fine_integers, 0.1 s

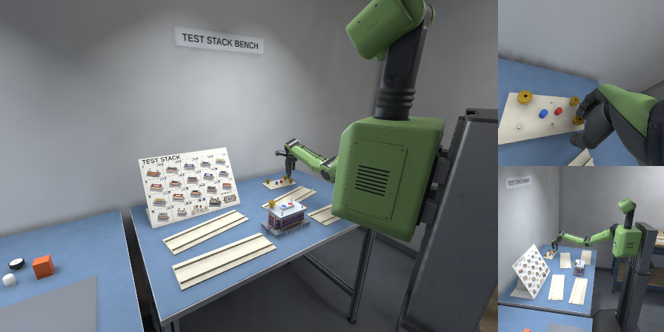R 609 -538 75, -6 -2 -100, 56 -83 -1, 36, tips 15 21 124, 23 73 126, 6 72 125, -10 40 66. Base. Camera -49 560 559, 63 -71 -32, -75 -67 1
60873,-53811,7521,29956,9213,-987,3639,1543,2108,12449,2327,7251,12579,639,7244,12481,-1007,4048,6606,0,0,0

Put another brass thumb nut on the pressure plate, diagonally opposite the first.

61000,-57461,6693,30067,8527,-529,3634,1532,2118,12449,2330,7247,12580,637,7248,12478,-1008,4042,6540,3,0,3
